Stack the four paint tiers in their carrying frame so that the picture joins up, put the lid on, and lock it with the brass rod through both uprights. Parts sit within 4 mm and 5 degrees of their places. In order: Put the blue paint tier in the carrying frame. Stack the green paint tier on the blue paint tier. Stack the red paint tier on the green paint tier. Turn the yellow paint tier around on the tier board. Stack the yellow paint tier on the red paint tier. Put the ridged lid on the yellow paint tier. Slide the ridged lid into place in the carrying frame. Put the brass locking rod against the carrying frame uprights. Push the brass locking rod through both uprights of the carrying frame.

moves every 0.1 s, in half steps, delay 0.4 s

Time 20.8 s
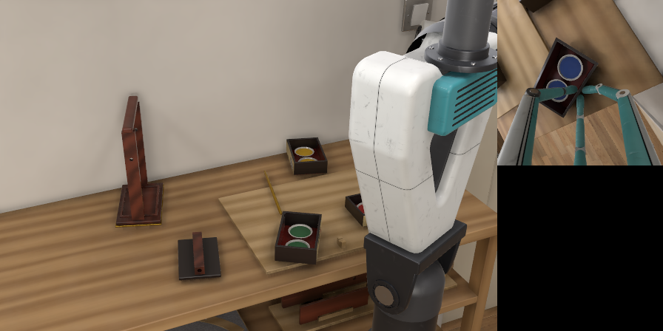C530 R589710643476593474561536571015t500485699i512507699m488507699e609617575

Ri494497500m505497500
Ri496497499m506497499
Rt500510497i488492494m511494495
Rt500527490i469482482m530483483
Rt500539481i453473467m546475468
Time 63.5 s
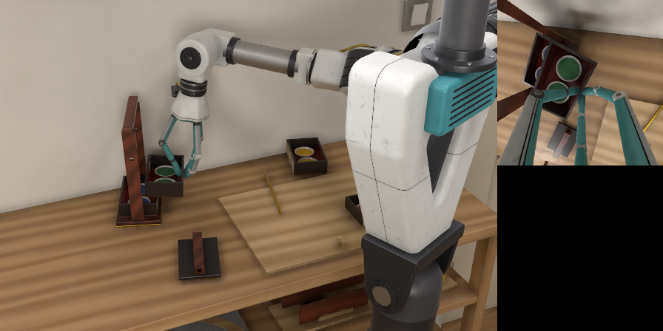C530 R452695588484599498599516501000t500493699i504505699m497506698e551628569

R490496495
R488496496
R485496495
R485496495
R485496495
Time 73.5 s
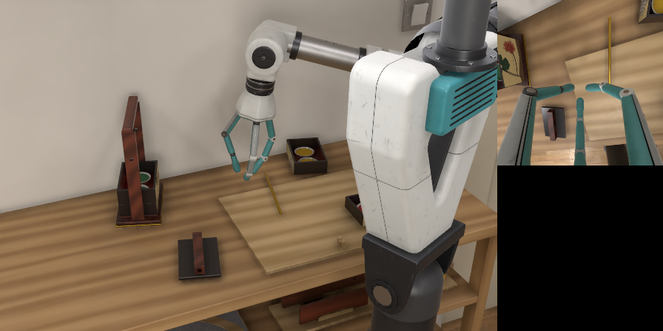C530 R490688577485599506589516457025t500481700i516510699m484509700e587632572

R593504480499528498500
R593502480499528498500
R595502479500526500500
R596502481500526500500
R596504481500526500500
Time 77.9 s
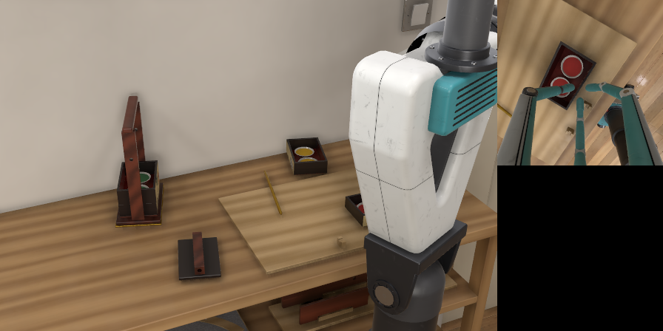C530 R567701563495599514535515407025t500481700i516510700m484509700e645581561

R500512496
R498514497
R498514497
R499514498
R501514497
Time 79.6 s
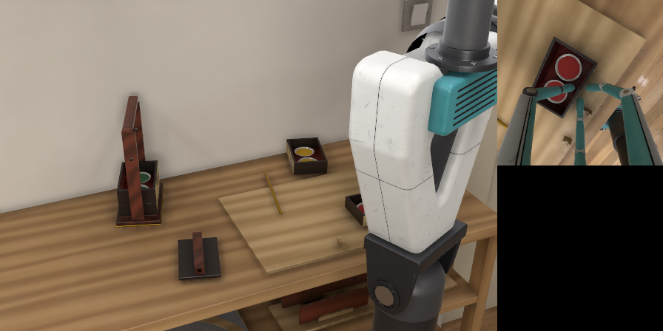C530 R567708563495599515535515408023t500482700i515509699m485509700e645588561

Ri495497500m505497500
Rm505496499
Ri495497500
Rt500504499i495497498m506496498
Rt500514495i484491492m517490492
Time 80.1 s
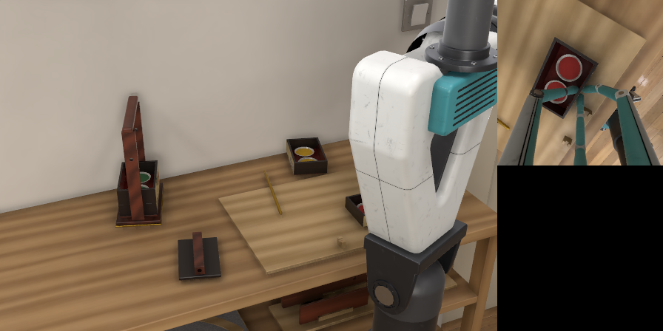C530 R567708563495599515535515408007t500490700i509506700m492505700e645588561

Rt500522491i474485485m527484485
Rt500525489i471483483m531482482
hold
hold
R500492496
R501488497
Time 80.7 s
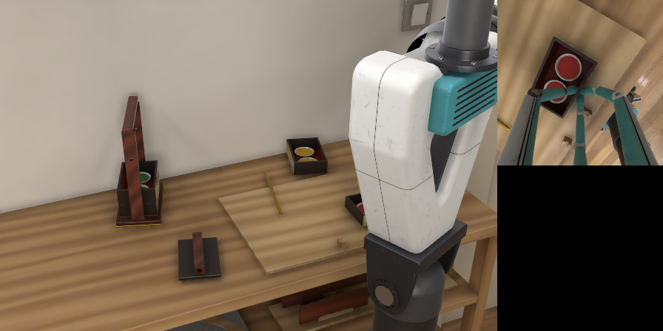C530 R567709563495599514535515407000t500490699i504503699m496503700e645588561

R501484497
R498482497
R494478499503498501500
R490474499503496501500
R487472501504494502500
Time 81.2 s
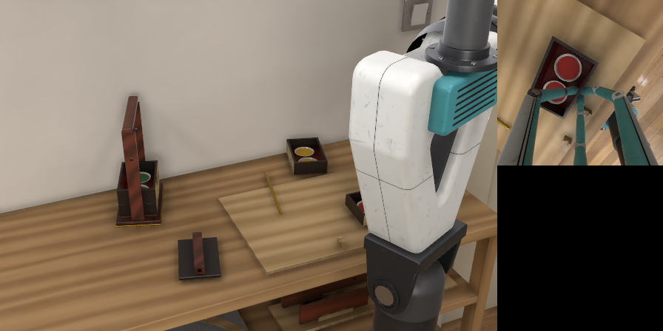C530 R567708563495599514535515407000t500490698i504503699m497503700e645587561

R488470503504494502500
R488470503506494501500
R488472503506494501500
R490478499
hold
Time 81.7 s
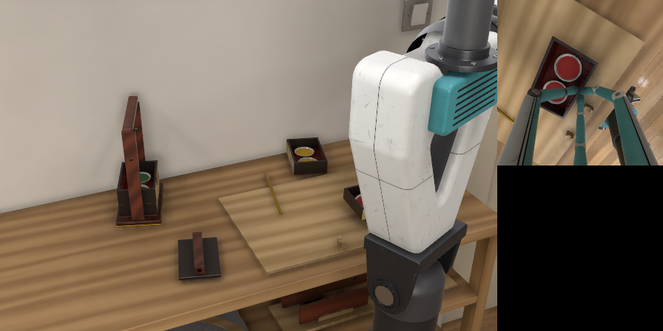C530 R566704564494599515537517408000t500490698i504503699m497503700e645585561

hold
hold
hold
R480490505500492500500
R462482514500484500500
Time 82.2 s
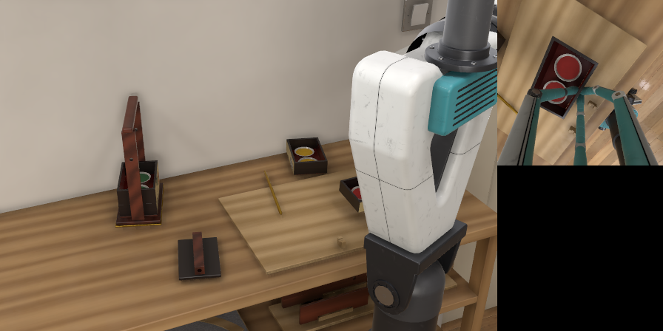C530 R564700565493598518539519410000t500490698i504503699m497503700e645583561

R447474521500476500500
R441472522500474500500
R441472522501474502500
R439474523501474502500
R434476522501472502500
R426482517500472500500
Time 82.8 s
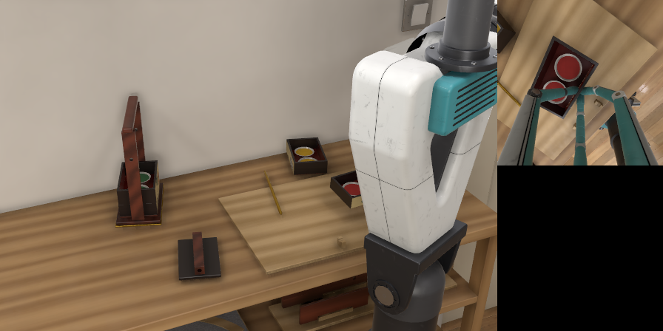C530 R558697567492598517547519414000t500491698i504503699m497503700e644586562

R420484514500470500500
R416486512501470502500
R415486510501470502500
R415486510501470502500
R415486510503472501500
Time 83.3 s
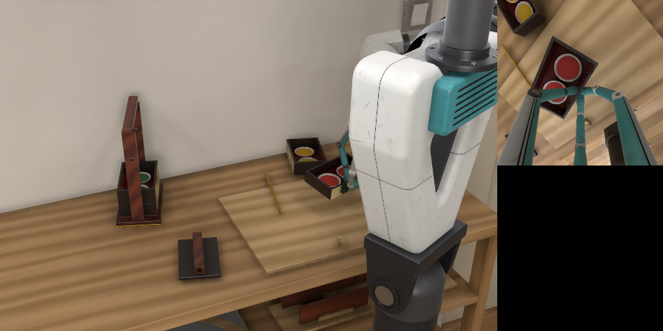C530 R545693572488598514562518424000t500491698i504503699m497503700e641599563

R415486510503472501500
R416486509501472502500
R417486511500470500500
R420486514500470500500
R418486515500470500500
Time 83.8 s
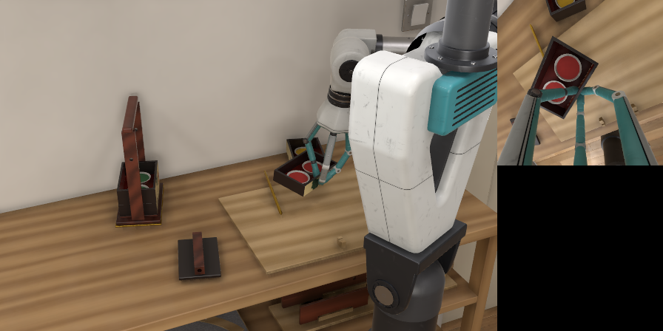C530 R528691575485598512576519438000t500491698i504503699m497503700e629616566

R416486516501470502500
R417486514501470502500
R417488511501470502500
R417486511501472502500
R416488509501472502500
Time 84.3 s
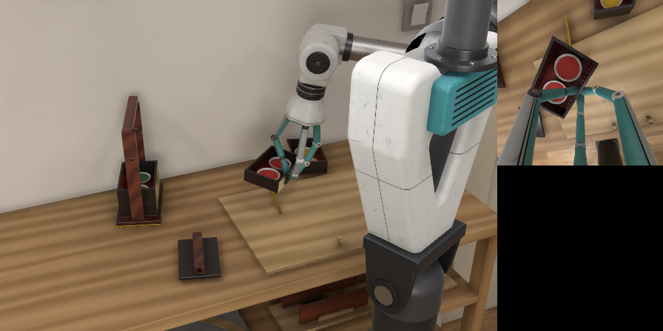C530 R512689577484598508587518454000t500491698i504503699m497503700e614626569

R415486508501472502500
R415486508501470502500
R416486509501470502500
R417486511501470502500
R417488511501472502500
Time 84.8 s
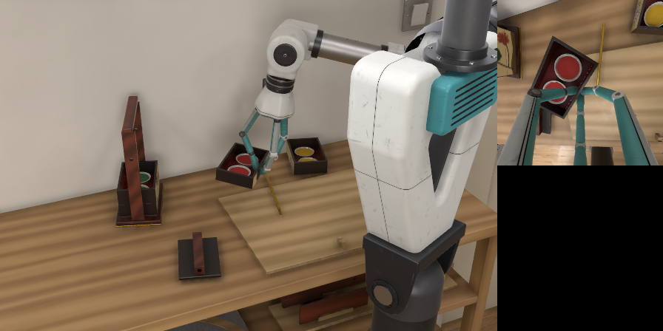C530 R495688580482598504594519473000t500491698i504503699m497503700e598630572

R424492514501476502500
R432498519501480502500
R441502522501482502500
R446504526501484502500
R447504525501486502500
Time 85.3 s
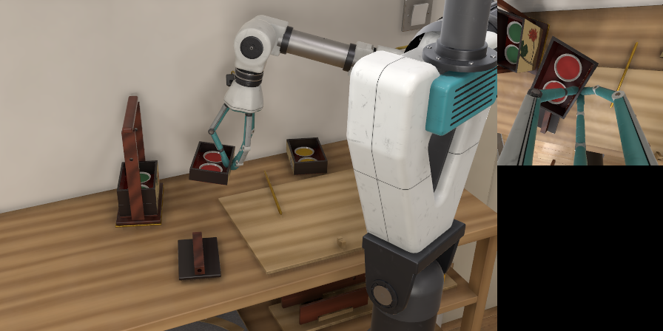C530 R479686582481598500598519492000t500491698i504503699m497503700e581631573

R448504523503486501500
R453502512
R461498505
R467498499
R469496496
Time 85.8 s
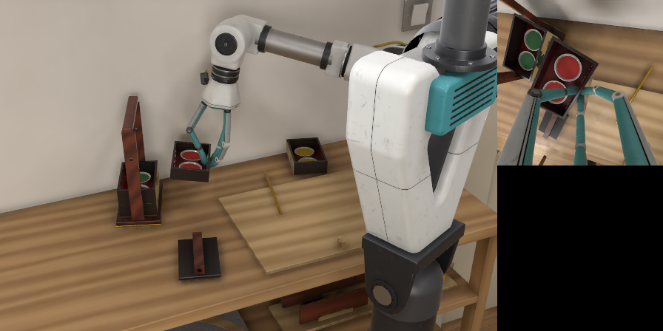C530 R467687587481598498598519504000t500491698i504503699m497503700e569629573

R468496494500500500500
R468496494
R468496494
R471496495
R478496495
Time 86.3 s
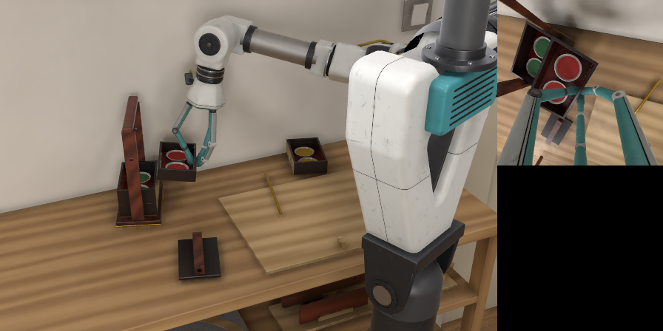C530 R459687589481598498598519507000t500491698i504503699m497503700e560628572

hold
hold
hold
hold
hold
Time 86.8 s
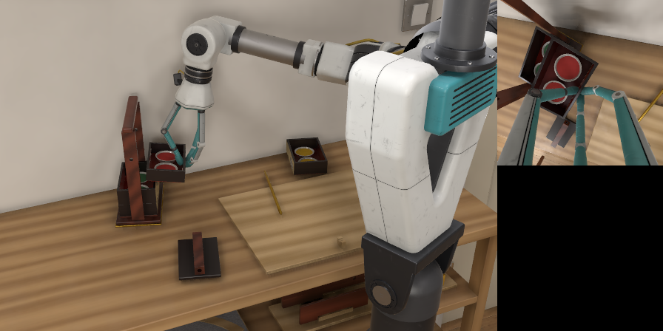C530 R453687588482598498598519507000t500491698i504503699m497503700e554626571

hold
R502496496
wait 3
R499496498
R496496500
hold
R493498500
hold
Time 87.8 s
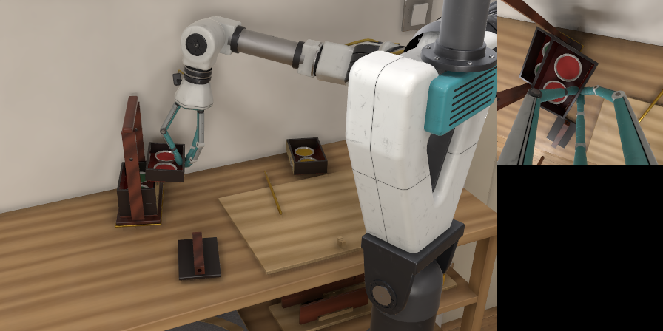C530 R453687588481598498598519507000t500491698i504503699m497503700e554626571

hold
hold
R501496497
hold
hold
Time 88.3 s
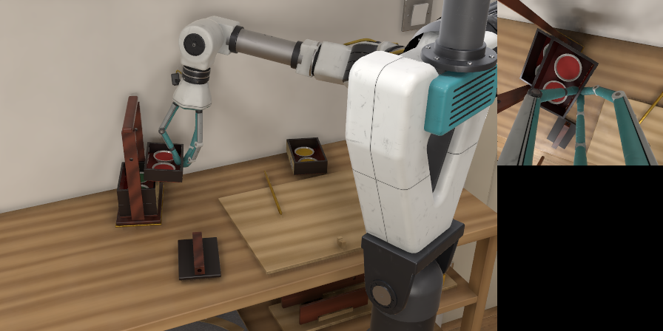C530 R452688588482598498598519507000t500491698i504503699m497503700e553626570

hold
R495496496
R493496497
R491496496
R491496496
R492496495
R491496496
R490496495
R487496494
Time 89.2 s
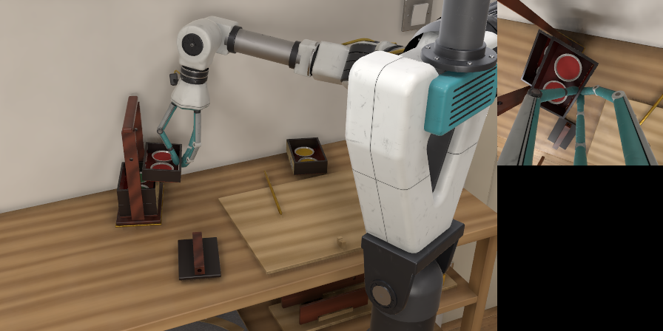C530 R451688589482598498598519507000t500491698i504503699m497503700e552626570

R485496495
R484496493
R485496495
R487498494
R488498496
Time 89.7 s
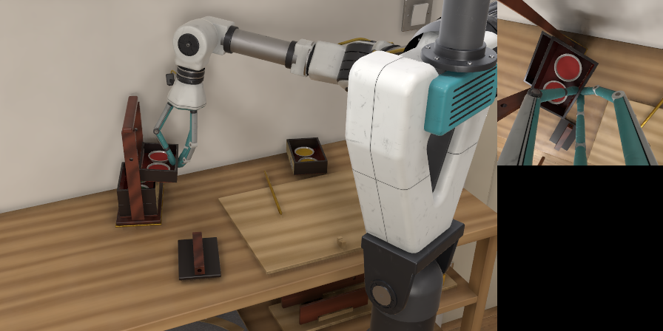C530 R449688588482598498598519507000t500491698i504503699m497503700e550625570

R486498497
R483496496
R483496496
R485496495
R485496495
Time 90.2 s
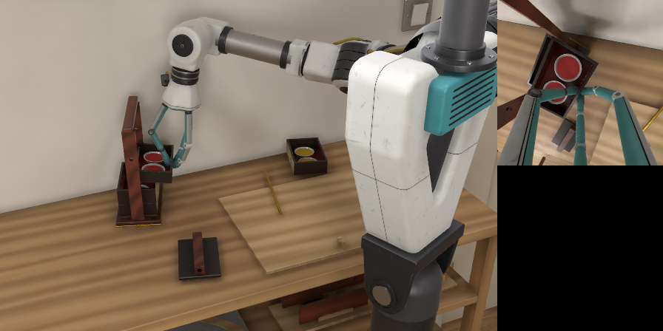C530 R446688588482598498598518507000t500491698i504503699m497503700e547625569

R485498495
R483498496
R483498496
R485496495
R485496495
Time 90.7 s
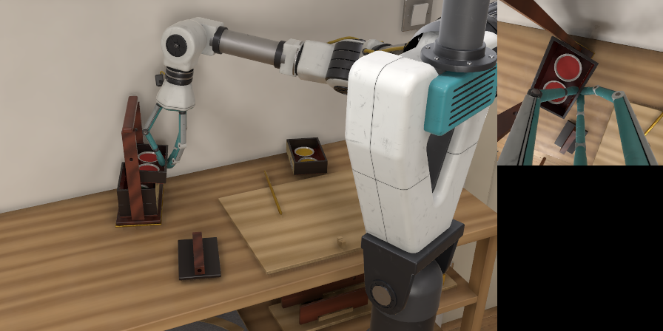C530 R443688588482598498598519507000t500491698i504503699m497503700e544624568

R485496495
R485496495
R485498495
hold
R493496497
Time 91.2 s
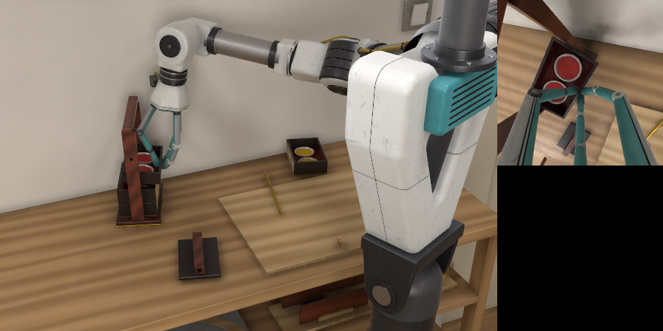C530 R440688587482598498598519507000t500491698i504503699m497503700e540623567

R498496497
hold
hold
hold
R501498497
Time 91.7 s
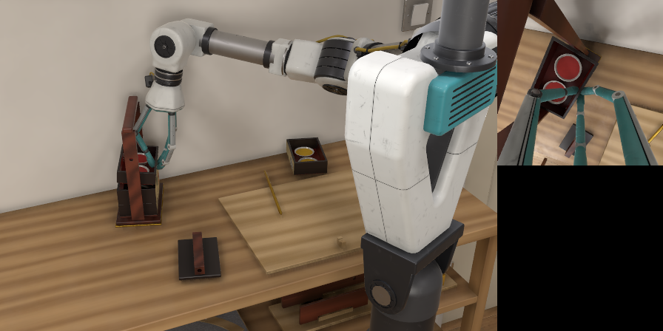C530 R437688587482598498598519507000t500491698i504503699m497503700e538622566

R501500497
hold
R500502496
R500502496
R500504496
hold
R501504497
R501504497
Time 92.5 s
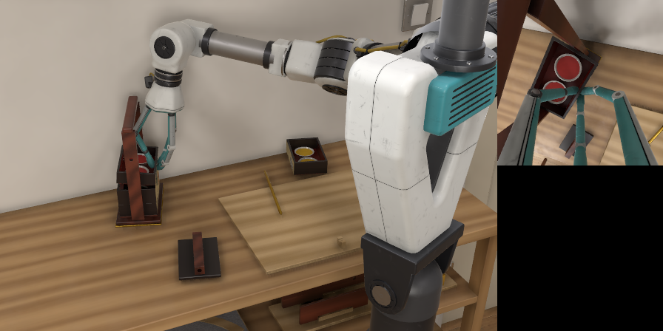C530 R437689587481598498598519507000t500491698i504503699m497503700e538622566

hold
hold
hold
hold
R501498497t500520492i475484486m527483485
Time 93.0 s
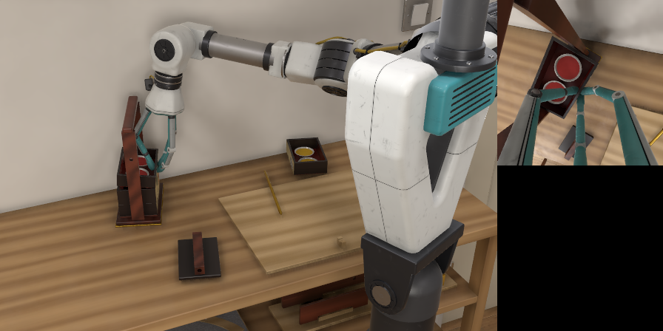C530 R437690587482598498598519507000t500491698i504503699m497503700e537623565

R501500497t500517494i479487489m523486488
Rt500514495i483489491m519488490
Rt500512496i485490493m517489492
Rt500511497i487492494m515490493
Rt500510496i488492494m514491493
Rt500510497i489493495m513492494
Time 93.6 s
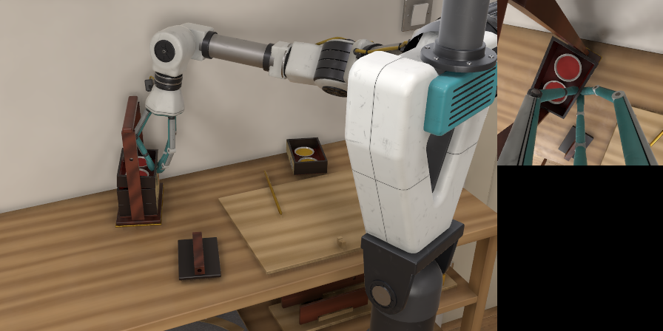C530 R437690587481598498598519507000t500490698i504503699m497503700e538623565

R501500497t500510497
Rt500510497i490494496m512493495
hold
Rt500509497m511493495
R498500497t500506498i495497497m506496496
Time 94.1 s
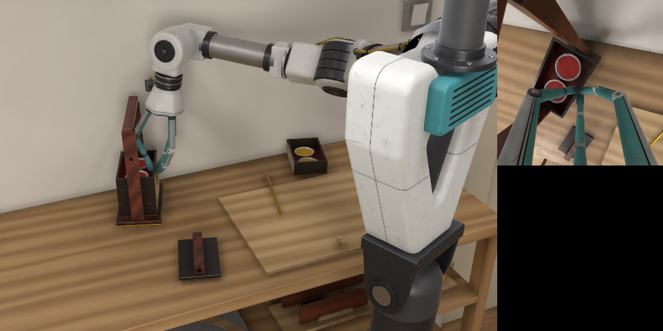C530 R437690587481598498598519507001t500488699i504502699m496502700e537623565

Rt500499500i504503500m496502499
Rt500494500i510506501m489506500
Rt500493500i510506501m489506501
Rm492505501
Rt500499500m497502500
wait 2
R501492497499500506500
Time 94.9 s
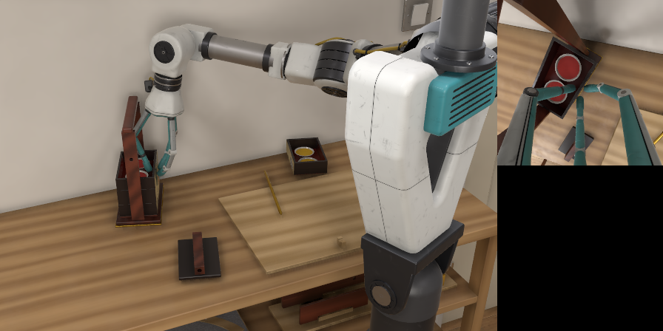C530 R437691587481598498598519507021t500482699i514508699m486508699e537623565

R501488497499500510500
R503486498498500513500e528520507
R503484498499500514500
R505484497498500513500
R505482497498500513500
R505480497499500510500
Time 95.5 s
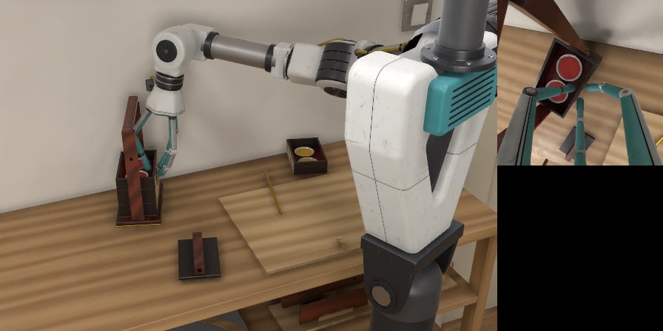C530 R437690587478598497597522507023t500482699i515509699m484509699e539623565

R508482498499500510500
R520484497
R533486501
R546486502
R549486500
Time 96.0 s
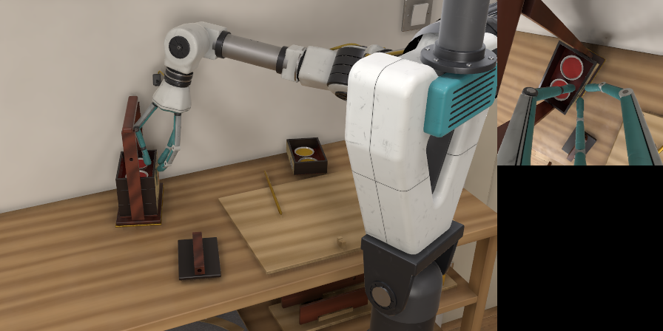C530 R437687587470595497595530507023t500482699i515509699m484509699e545627567

R537490499
hold
R508496498
hold
hold
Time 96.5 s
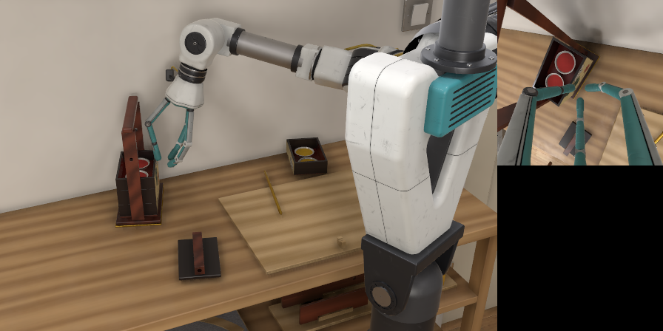C530 R444685588468595497594532507023t500482699i515509699m484509699e553629569

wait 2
R522498498502500496500
R547498499505500492500
R566498500506500491500
R574498502507500489500
R575500500507500489500
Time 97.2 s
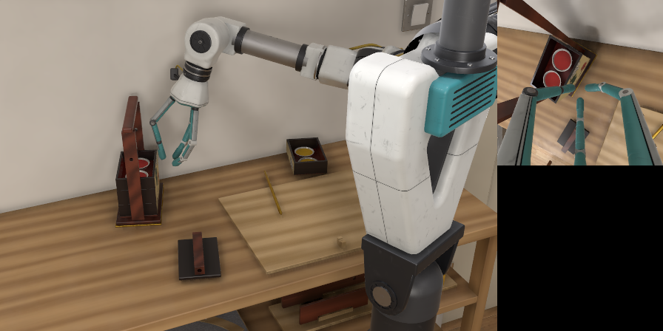C530 R446684588468595496594532507023t500482699i515509699m484509699e555629570

R575502503506500487500
R574506513506500487500
R572508526508500486500
R573512535509500485500e537494507
R572512540509500485500
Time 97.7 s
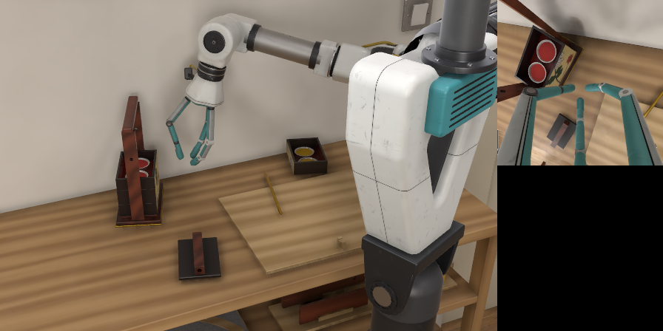C530 R457684589473596500596526508023t500482699i515509699m484509699e564629572

R571512543508500483500
R571510546508502483500
R571510546508502483500
R571510546509502485500
R571510546509500485500
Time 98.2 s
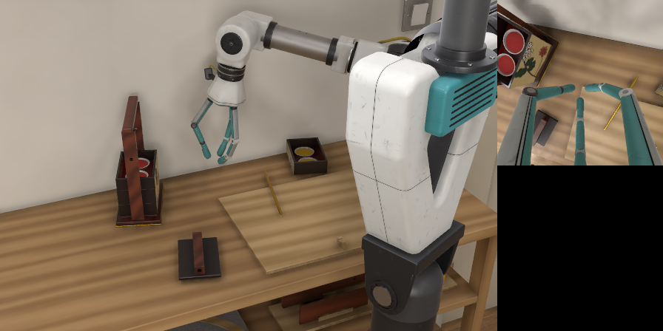C530 R472687595482598505598517509023t500482699i515509699m484509699e572627574

R571510546509500485500
R571510546509500485500
R569512544509500485500
R568512545509500485500
R568512545508500483500
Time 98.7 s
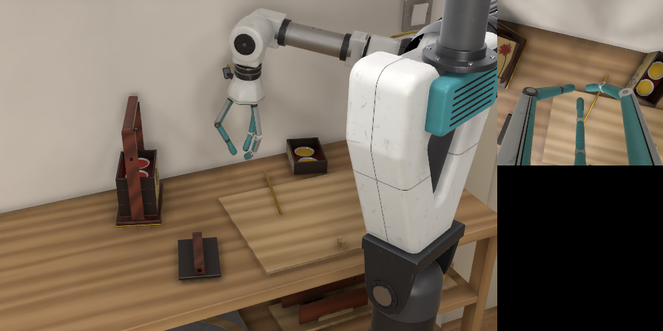C530 R487690605493599511599506509023t500482699i515509699m484509699e579625576

R569510547510502482500
R568510545509502485500
R557510540509502488500
R545510535506500491500
R536510532505500492500
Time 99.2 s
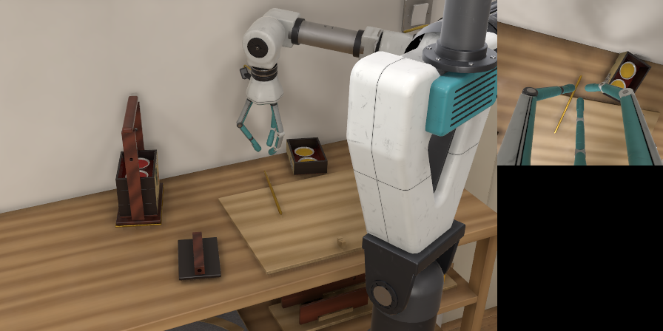C530 R501692615503598517599495509023t500482699i515509699m484509699e585622577

R532508529505500492500
R531508531
R530508529504500495500
R523506521502500496500
hold
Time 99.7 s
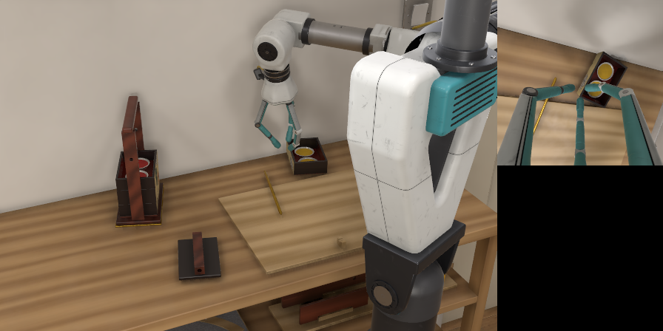C530 R513695624511597522599487508023t500482699i515509699m484509699e589620578

hold
R501498497502500499500
hold
hold
hold
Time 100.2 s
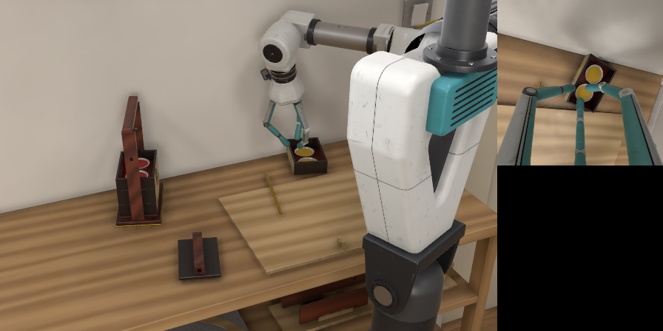C530 R518697629515596524598483508023t500482699i515509699m484509699e590619578

R500502496498500501500
R500506496496500500500
R500510496494500501500
R500510496494500501500
R500512496494500501500
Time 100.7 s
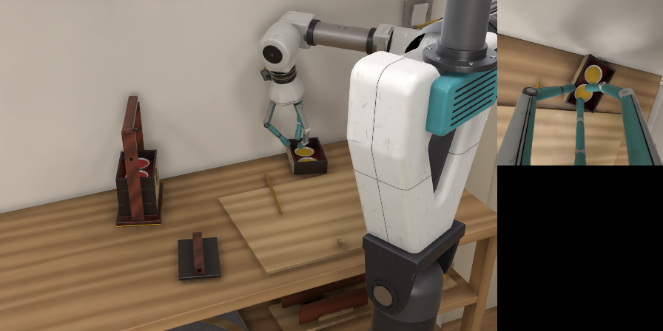C530 R518697629515596524598483507023t500482699i515509699m484509699e590619578

R500512496494500501500
R500512496494500501500
R500510496495500503500
R498510497495500503500
R499510498495500503500
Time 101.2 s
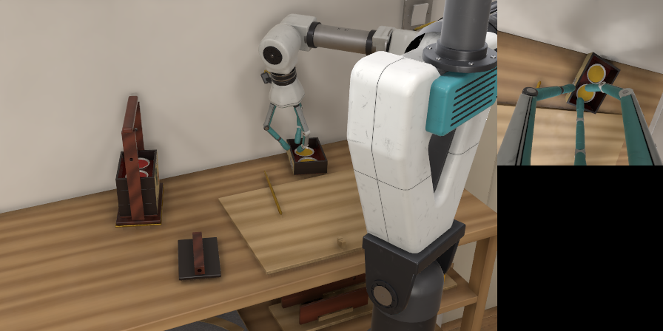C530 R518700629514597520598484508023t500482699i515509699m484509699e590620578

R499512498
R499512498
R499512498
R500512500
R500512500
